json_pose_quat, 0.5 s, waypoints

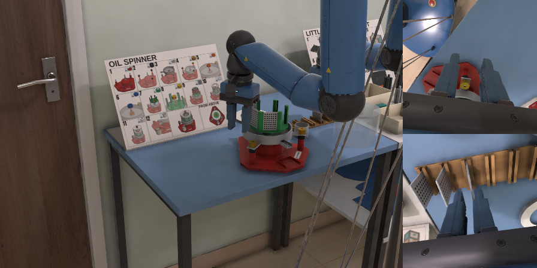R 381 -368 93, 13 -5 -99, 34 94 0, 15. L 337 172 183, 0 0 -100, 99 17 0, 32. Base. Camera -423 1219 749, 59 -69 -42, -76 -65 -1
{"right": {"position": [0.381, -0.368, 0.093], "rotation": [0.068, 0.174, 0.982, -0.011], "gripper": 0.015}, "left": {"position": [0.337, 0.172, 0.183], "rotation": [0.000, -0.644, -0.765, -0.002], "gripper": 0.032}, "base": [0.000, 0.000, 0.000]}

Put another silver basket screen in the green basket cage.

{"right": {"position": [0.381, -0.368, 0.056], "rotation": [0.069, 0.175, 0.982, -0.014]}}
